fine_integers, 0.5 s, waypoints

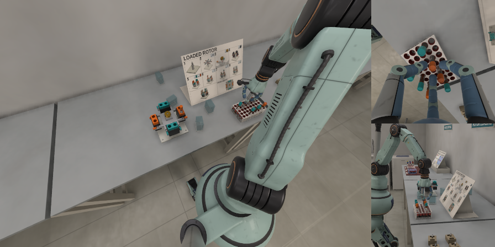R 315 -344 114, 0 0 -100, 51 -86 0, 28, tips 0 -22 147, 19 11 147, -19 11 146. Base. Camera 32 182 665, 45 -21 -87, -42 -91 0
31549,-34445,11362,-30283,-8263,-35,2806,0,-2157,14688,1944,1130,14692,-1931,1062,14628,0,0,0

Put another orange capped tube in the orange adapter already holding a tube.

31538,-34400,10178,-30291,-8277,-46,2772,0,-2157,14693,1931,1129,14696,-1941,1063,14624,-7,1,1
